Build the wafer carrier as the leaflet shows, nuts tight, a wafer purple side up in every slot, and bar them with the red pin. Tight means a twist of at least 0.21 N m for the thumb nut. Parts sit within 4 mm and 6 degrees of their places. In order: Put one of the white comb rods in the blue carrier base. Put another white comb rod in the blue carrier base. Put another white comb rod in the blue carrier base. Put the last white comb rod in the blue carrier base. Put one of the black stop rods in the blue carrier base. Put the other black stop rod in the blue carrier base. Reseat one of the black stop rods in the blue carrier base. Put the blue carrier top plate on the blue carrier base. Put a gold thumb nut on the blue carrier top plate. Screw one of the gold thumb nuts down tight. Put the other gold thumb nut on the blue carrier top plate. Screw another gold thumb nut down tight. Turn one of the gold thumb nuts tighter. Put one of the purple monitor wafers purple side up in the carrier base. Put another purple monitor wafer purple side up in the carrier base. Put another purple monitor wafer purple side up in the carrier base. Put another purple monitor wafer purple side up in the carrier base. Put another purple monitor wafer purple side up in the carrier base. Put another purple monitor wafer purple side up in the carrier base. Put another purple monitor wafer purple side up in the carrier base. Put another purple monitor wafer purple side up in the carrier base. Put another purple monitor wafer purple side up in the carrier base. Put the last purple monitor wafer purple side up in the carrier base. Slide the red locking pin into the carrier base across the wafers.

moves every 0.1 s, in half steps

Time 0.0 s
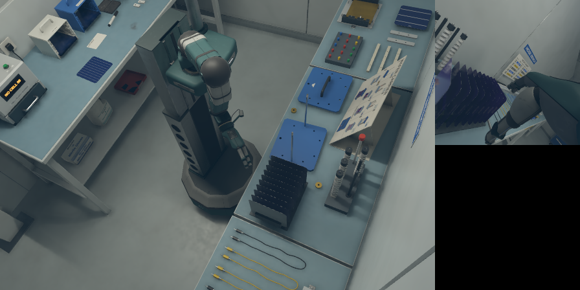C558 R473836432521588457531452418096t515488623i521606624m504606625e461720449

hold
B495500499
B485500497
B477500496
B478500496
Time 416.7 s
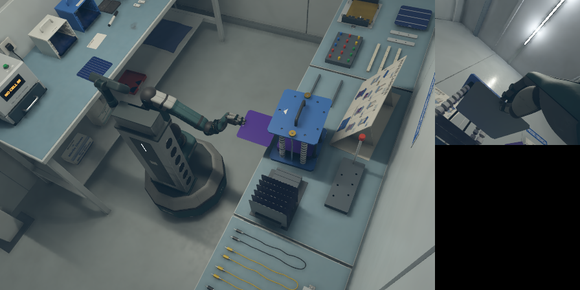C558 R471866499591494459495400503000t515542624i524552625m507552625e350857547

B513500500
hold
hold
hold
R510500501
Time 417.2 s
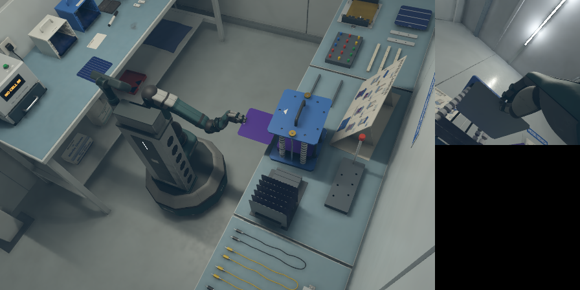C558 R472866501591494459495400503000t515542624i524552625m507552625e352857550

R521498500499498501500
R538498499
R545498497499498501500
R542502495
R529500494
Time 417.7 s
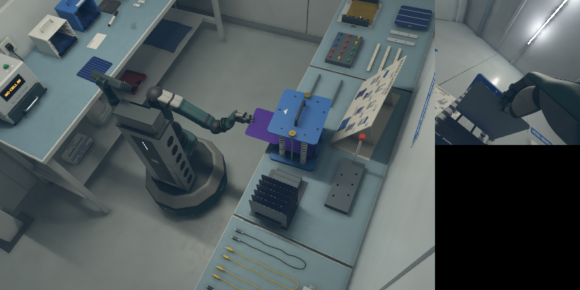C558 R481866500592495460496400504000t515542624i524552625m507552625e359857547

hold
R504500498
hold
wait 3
R500498503
Rt502518492i497491496m499490494
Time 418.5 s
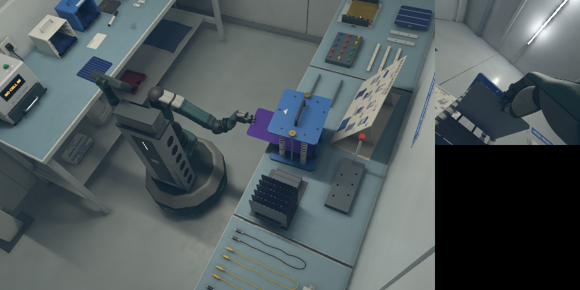C558 R482866500592495460496400504000t515542624i524552625m507552625e361857546

hold
hold
R505502497
R511502496
R517502493
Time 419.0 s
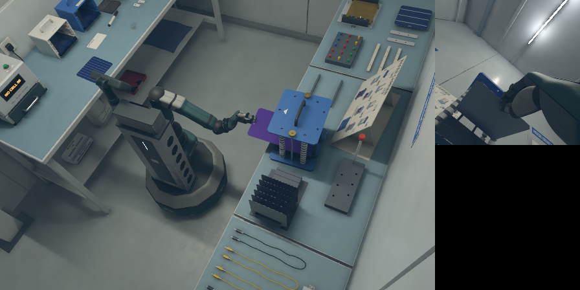C558 R484866499592495460496400504000t515542624i523552625m508551624e362857545

R517502493
R521504492
R525504490
R530508487502500504500
R535510485502500507500
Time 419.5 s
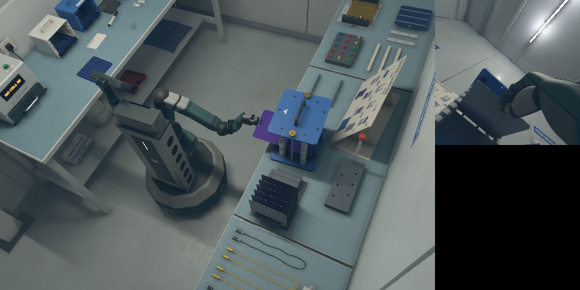C558 R490867496592497460498400503000t515542624i523552625m508551624e368858543

R539510483502502510500
R546510482502502513500
R544506480504500511500
R543504482505500512500
R537502482505500510500
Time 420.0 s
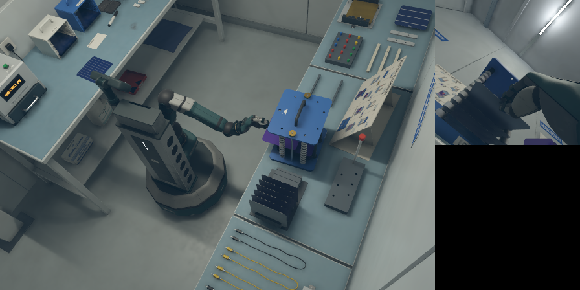C558 R501870491591507460508400500000t515541624i523552625m508551624e374859540

R536502484503500508500
R528500487503500508500
R521500492
R512498495502500504500
R510502495
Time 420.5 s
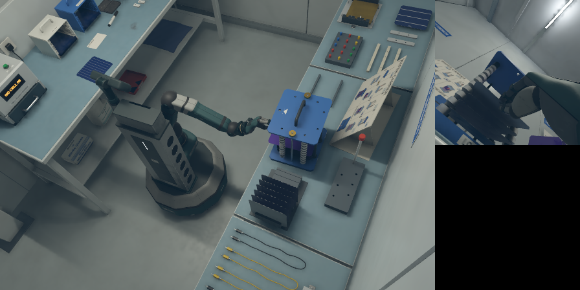C558 R507870489591512460513401498000t515541624i523552625m508551624e378860538

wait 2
R500500500
Rt502520492i499493497m497489495
hold
R505500497501500501500
R510500495503498503500
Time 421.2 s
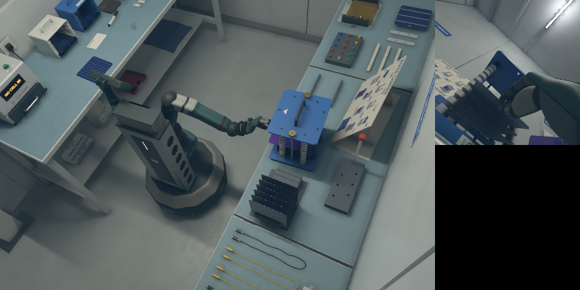C558 R507870488591513460513401498000t515541624i524552625m508551625e379860538

R512500495
R512498495
R512498495500500500500
R511500494
R510500495
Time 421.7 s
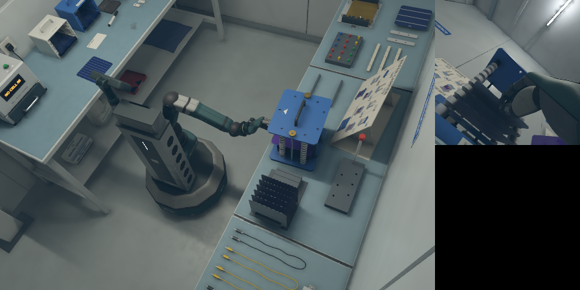C558 R511869487591514460513401497000t516541624i524552625m508551625e381860537

R508500497
hold
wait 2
Rt501510496i499497499m498494497
R501500499503498500500t499500500i500499500m500499500
Rt500498500i500502500m500502500
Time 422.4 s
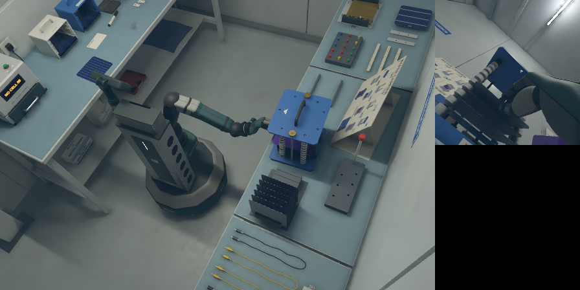C558 R512869486591514461513401496000t516540624i525552625m508552625e382861537

Rt500496500i500504500m501504500
R500500500501498499500t500495500i500506500m501508500
R499498501i500506500m499508500
R490498505i500503500m498504500
R482498508
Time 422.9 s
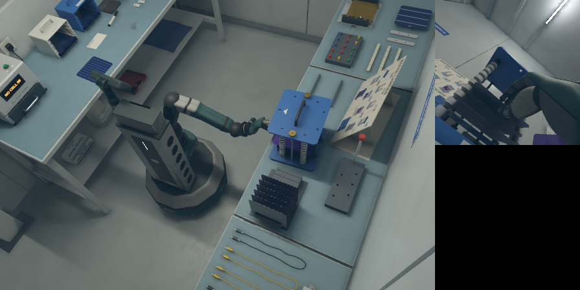C558 R511869487591514462513401495010t515534624i524559625m508560625e381861537

R479494508
R483488507
R490486502501500501500
R499486499
R510490495500500500500
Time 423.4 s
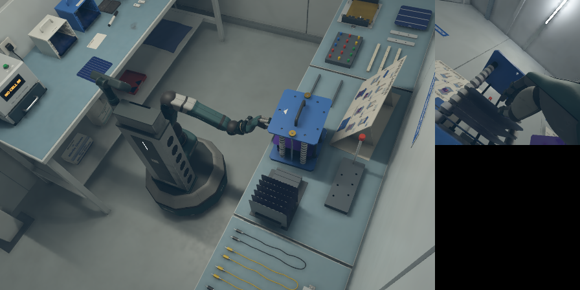C558 R508867488591515462513401494010t515534624i524559625m507560625e377859539

R518496492
R521502492
R518500492
R514500493
R510500495
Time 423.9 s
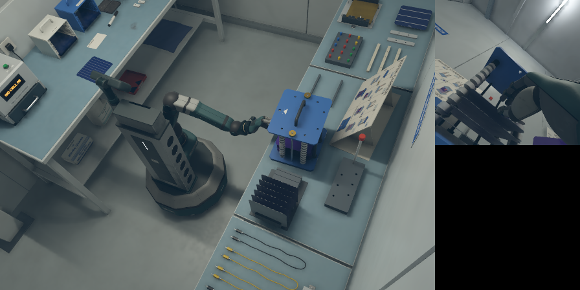C558 R512866486591514462513401494010t515534624i524559625m507560625e381861537

R507500498
R504498498
R504500498
R500500500
R497500500
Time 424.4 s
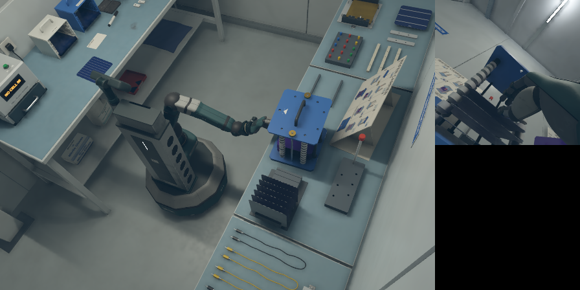C558 R513866485591514462513401494010t515534624i524559625m507560625e382861537

R495500503
hold
hold
hold
R485500505t500501500i499501501
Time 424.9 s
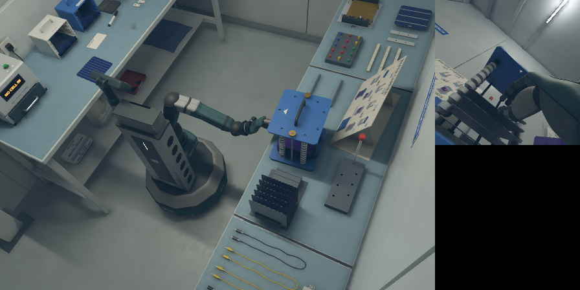C558 R513866486591514462513401494010t515534624i524559625m507560625e382861537

R472500513i499500500m499499500
R466498520499500501500
R472502529496500504500i500499500
R493506550488500511500
R519510573478498518500t500499500
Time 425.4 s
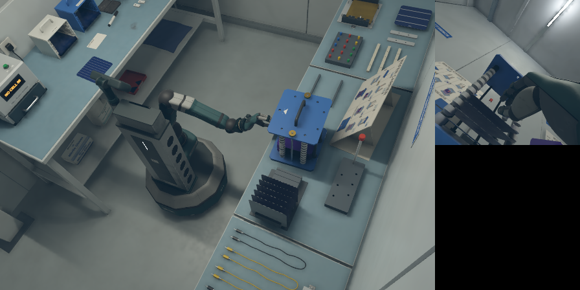C558 R507867493591516461516401498009t515535624i524559625m506559625e375859540

R538514593470498522500
R543514602466496523500
R549518608462496525500
R549516610460494524500
R551516612459494522500
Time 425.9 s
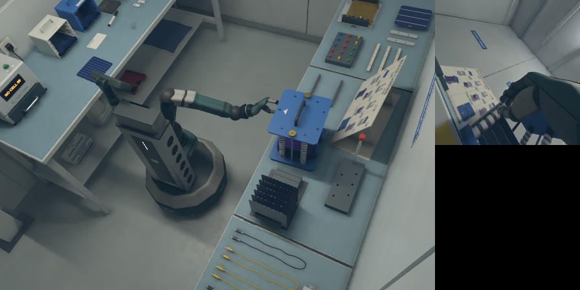C558 R518871517588522457536411528010t515534624i524559625m506559625e377859543

R549518610459492520500
R548520612457492518500
R548518612457492518500
R548518612456490517500
R548518612454490516500
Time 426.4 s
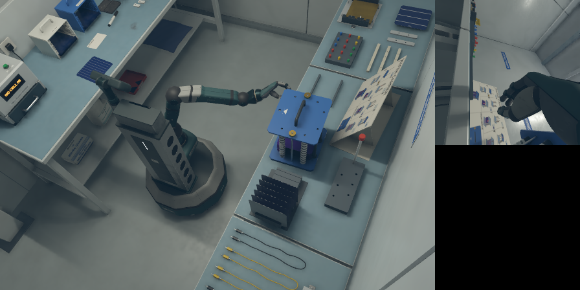C558 R531875544587520455546436561010t515534624i524559625m506559625e385861547

R547520613453490511500
R546520611454488510500
R546520608455488508500
R541516598459490507500
R532514576469492505500
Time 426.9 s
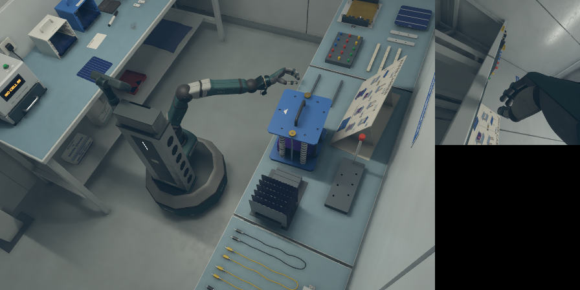C558 R542879567589511456545467583010t515534624i524559625m506559625e397866553

R522508551482494503500
R512504526492496501500
R504502511
hold
hold
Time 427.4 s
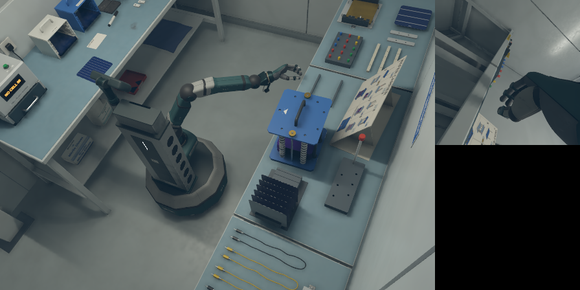C558 R546881576590507458542478588010t515534624i524559625m506559625e400868555

hold
R500492500e500492500
R500478500e500480500
R500464500e500466500
R500452500e500458500
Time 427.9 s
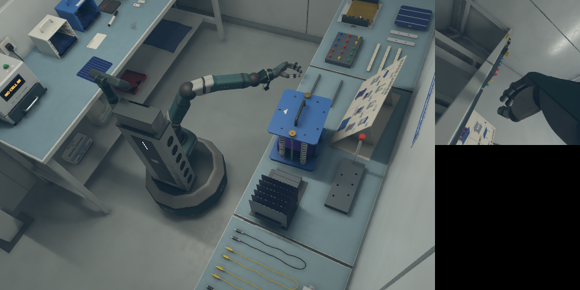C558 R546876576591507458542478588010t515534624i524559625m506559625e400865555

R500444500e500454500
R500450500e500454500
R500454500e500456500
R500458500e500458500
R500458500e500458500
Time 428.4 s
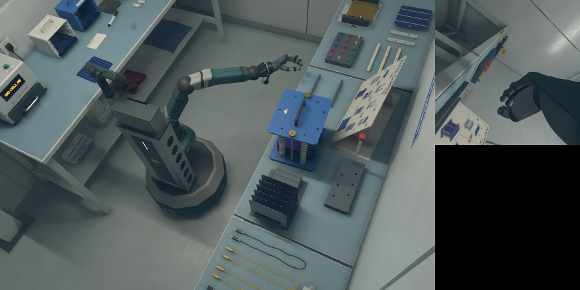C558 R546863576591507458542478588010t515534624i524559625m506559625e400853555

R500458500e500458500
R500458500e500458500
R500458500e500458500
R500460500e500458500
R500468500e500458500
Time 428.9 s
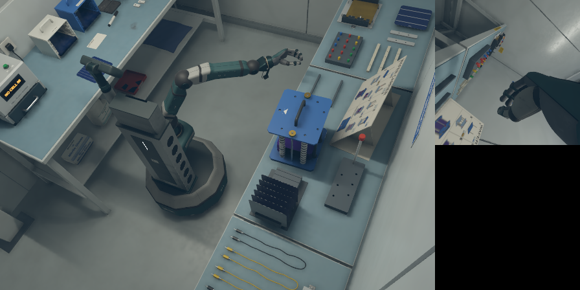C558 R546852576591507458542478588010t515534624i524559625m506559625e400842555

R500482500e501468501
R500494500
hold
hold
hold
hold
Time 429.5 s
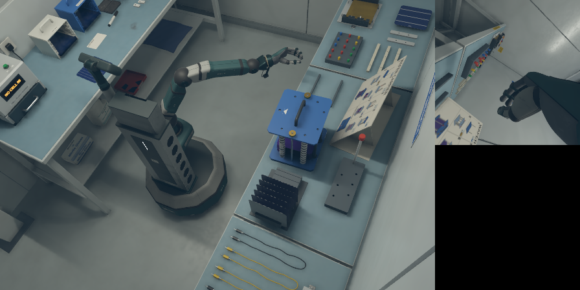C558 R546851576591508458542478588010t515534624i524559625m506559625e400838555

B499500500
B495500500
B488500500
B480500500
B473500499
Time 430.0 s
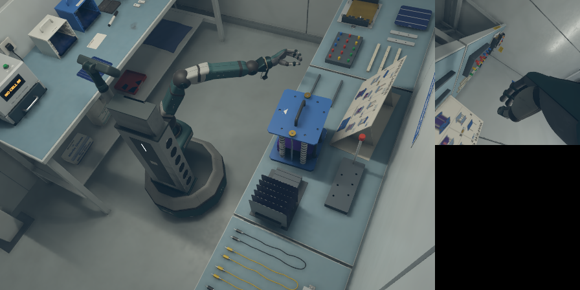C558 R544851572591507458542478588010t515534624i524559625m506559625e398838551

B466500499
B460500499
B454500499
B448500498
B443500498
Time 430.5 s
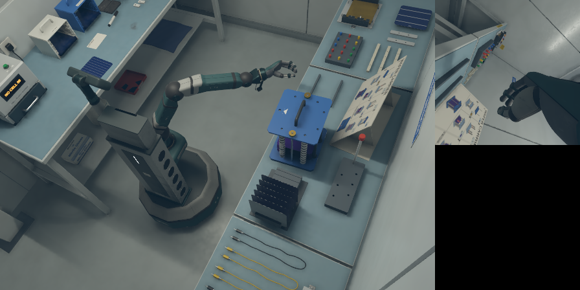C558 R535851552590507458543478588010t515534624i524559625m506559625e389838531

B439500498
B435500498
B431500498
B428500498
B426500499
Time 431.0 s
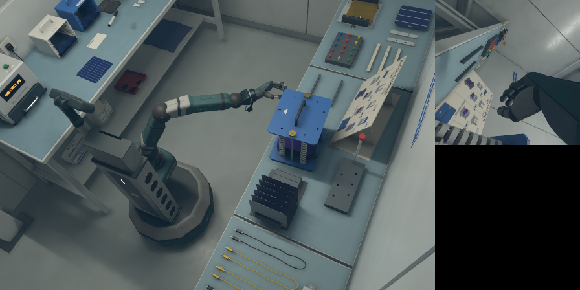C558 R521851520590507457543478587010t515534624i524559625m506559625e375838500

B425500499
B424500498
B424500498
B424500498
B424500498
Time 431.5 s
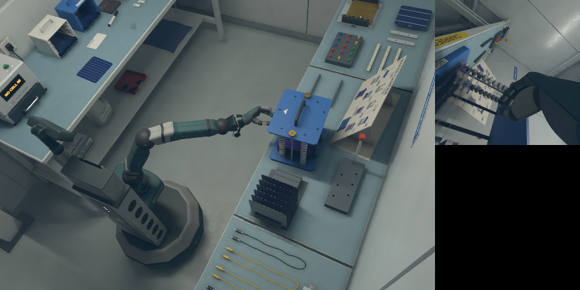C558 R504851483590507457544478587010t515534624i524559625m506559625e358838464

B426500498
B429500498
B432500498
B435500498
B439500499
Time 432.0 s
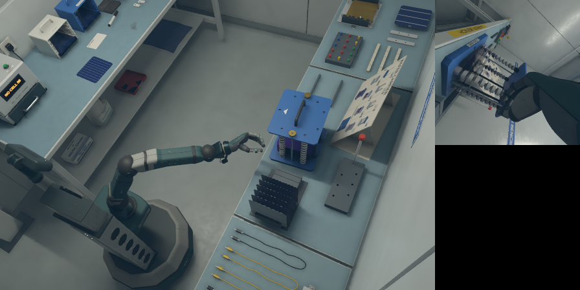C558 R489851449590507456544478587010t515534624i524559625m506559625e343838431

B445500499
B450500499
B455500499
B461500499
B468500499
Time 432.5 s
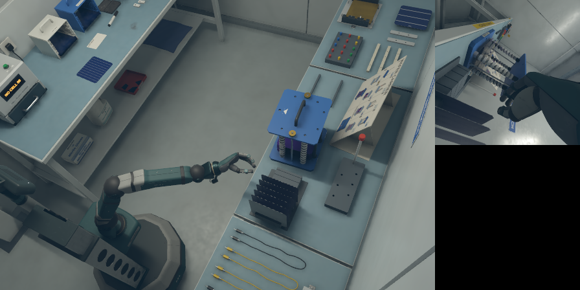C558 R478851426590507456544478587010t515534624i524559625m506559625e332838408

B475500499
B481500500
B488500500
hold
hold
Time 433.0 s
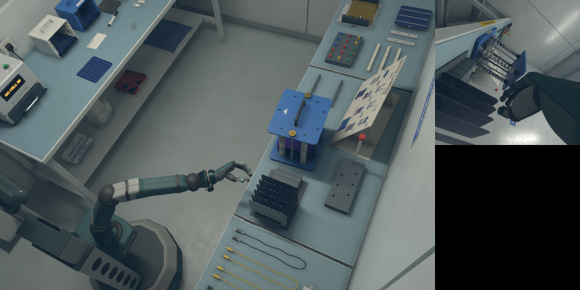C558 R474851417589507456545478587010t515534624i524559625m506559625e328838400

hold
R504510501497500500500 B500500500
R510522506492500501500
R522544511485500502500
R529562515479500503500
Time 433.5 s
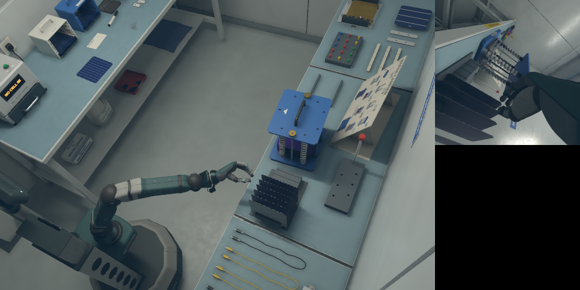C558 R476855419589505456545483588010t515534624i524559625m506559625e331840401

R535574518476498503500
R536572516476498503500
R536552508482500503500
R535532496490502502500
R531512490496502502500
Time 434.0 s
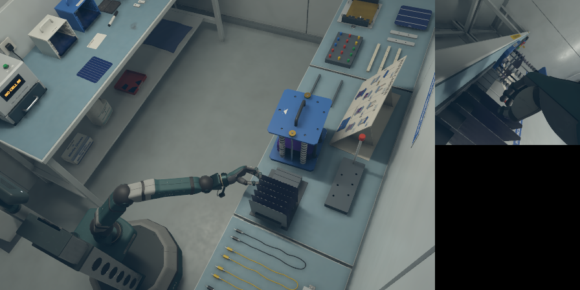C558 R486870421589500455545499589010t515534624i524559625m506559625e341847403

R525504490497502500500
R512500495
hold
hold
Rt500505500i500495500m500496500
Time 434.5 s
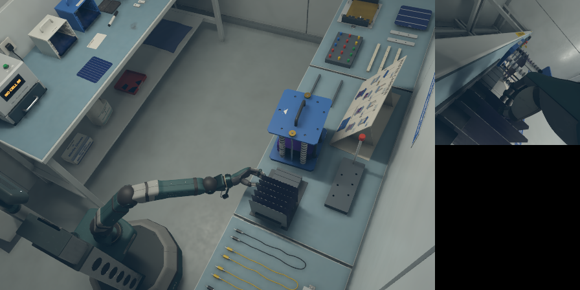C558 R489870419589500454546500589009t515534624i524559625m506559625e344850403

hold
Rt500505500i500494500m500496500
Rt500505500i500495500m500496501
Rt500505500m500496501
Rt500502499m501500500
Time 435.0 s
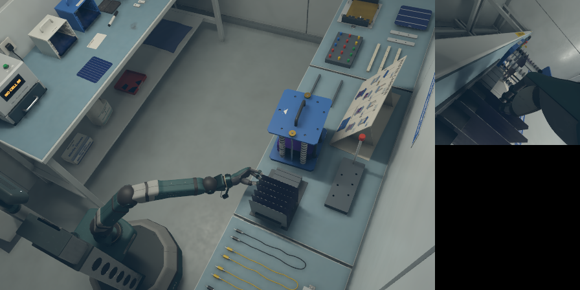C558 R489870419589500454546500589000t515540625i524553626m506553626e344850403

Rt501509496i498494497m500498497
Rt502517492i497490495m499494495
Rt502522490i497488494m499491495
Rt502521491i497488495m499492496
hold
R500500497
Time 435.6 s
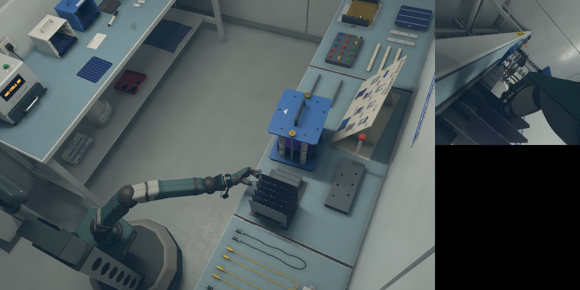C558 R489870419589500454546500589000t515542624i525552626m505552624e344850403

hold
hold
hold
R499486499
R500470497
R499452499
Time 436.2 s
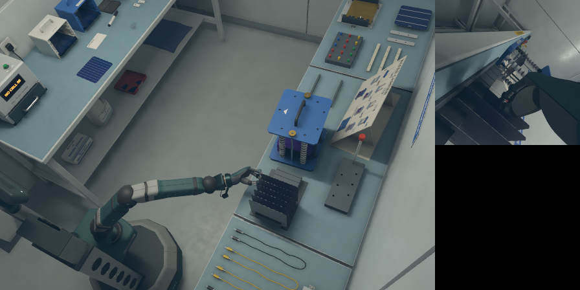C558 R489868419589500454546500589000t515542624i525552626m505552624e343849403

R494444500
R474452509500498500500
R450466520500496500500t502520492i495487495m500493497
R425480530500494500500
R407488535500492500500
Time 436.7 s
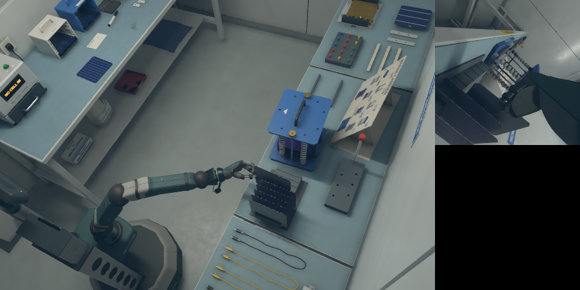C558 R480858423590500457543500590000t515542624i523552626m505553625e334842402

R396492539501490501500
R396494539501490501500
R399496539500490500500
R407496535500490500500
R424494526501492501500
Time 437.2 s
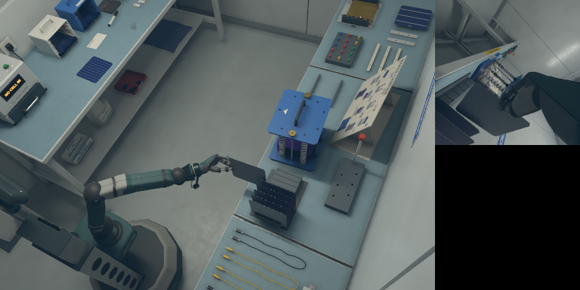C558 R454856434594499465535500594000t515542624i522552626m505553625e312831401

R441496509507496501500
R448496478520500496500
R444494448534506492500
R442494424543508490500
R442496411550510488500
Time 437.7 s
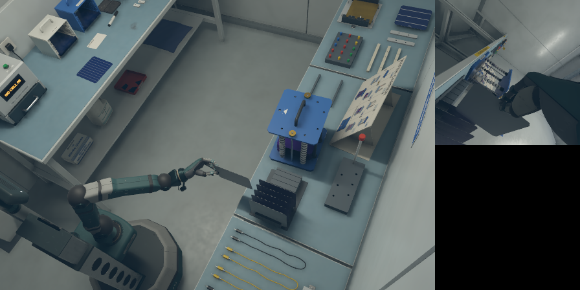C558 R438855426593503464536478591000t515542624i522552626m505553625e298828396

R445498403552510487500
R446498398550510486500
R450500397549510484500
R452500394549510484500
R454502392547508483500
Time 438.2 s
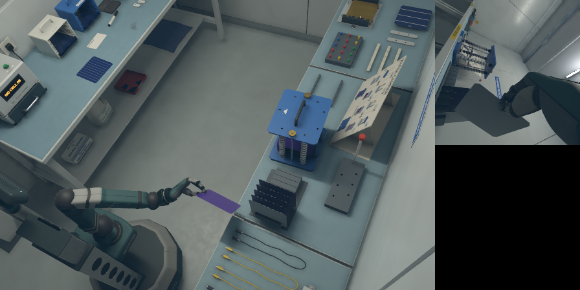C558 R425855405591507460536441572000t515542624i522552626m505553625e286827393

R454504389547508480500
R454506389545508479500
R455508388544506477500
R456508389542506476500
R456510389541506475500
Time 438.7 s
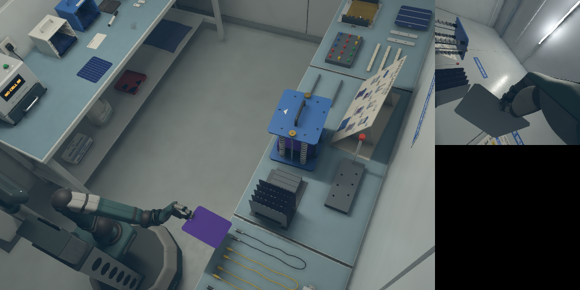C558 R411856376591507459523410536000t515542624i522552626m505553625e283827393

R455512388538504472500
R455514388536504471500
R457514392531504471500
R458512399527504473500t502519492i498488494
R470510420519502479500
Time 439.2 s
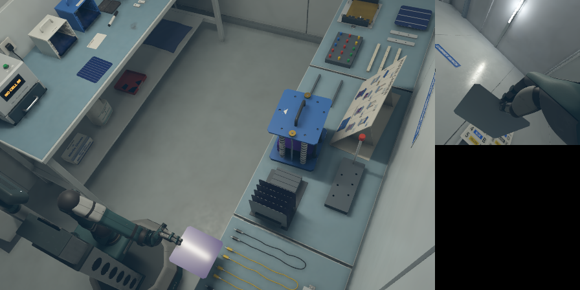C558 R400859351591497458501400507000t514542624i523551626m505553625e291827391

R481506446511502488500
R490504469505502494500
hold
R500500494500502500500
hold
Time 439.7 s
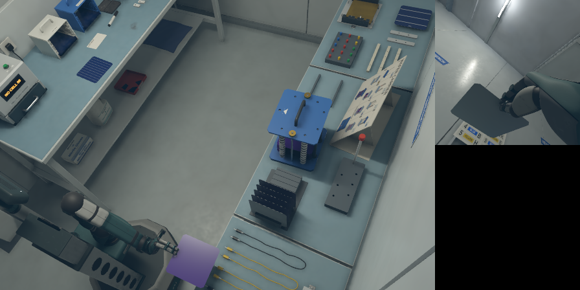C558 R397860344590494457495400502000t514542624i523551625m505553625e294827389

R500500497
hold
hold
B501500500
B505500500
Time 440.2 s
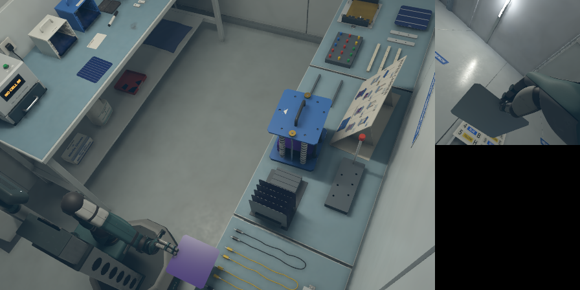C558 R397860344590494457495400502000t514542624i523551625m505553625e294827389

B512500500
B519500500
B525500501
B531500501
B537500501
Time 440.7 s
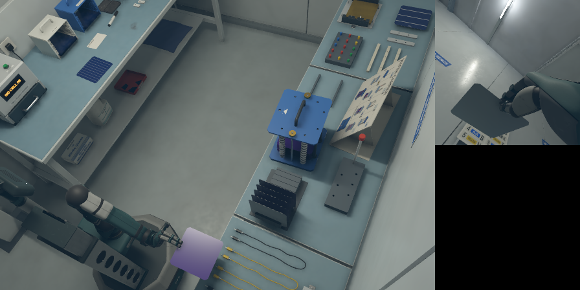C558 R402860353590494457495400502000t514542624i523551625m505553625e299827398

B543500500
B548500501
B553500501
B557500501
B562500501
